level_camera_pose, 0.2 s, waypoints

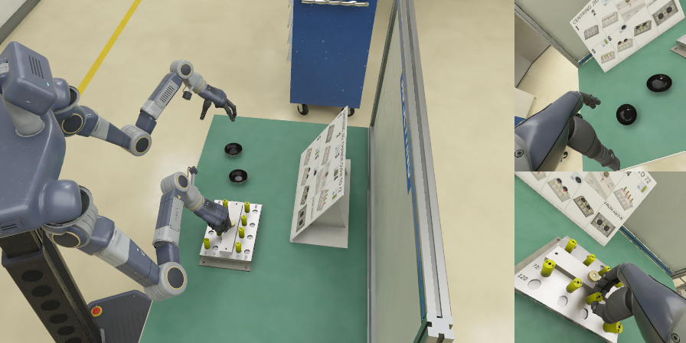R -151 1327 1019, 0 100 0, 99 0 -15, 11, tips 15 32 124, 24 59 126, 6 58 126, -10 42 57, -22 41 52. L -172 1243 1477, 0 100 0, -100 0 3, 96, tips 15 12 123, 23 -106 124, 6 -106 125, -10 -40 66, -21 -39 60. Base. Camera 1394, -1 72 69, 100 2 0
R462832505500600500599500485011t500500500i500500500m500500500r500500500l500500500 L457811619500600500400500503096t500500500i500500500m500500500r500500500l500500500 B500500500

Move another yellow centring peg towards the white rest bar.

R462832505500600500599500485000t500503500i499498500m500498499 Li499500500l500500501
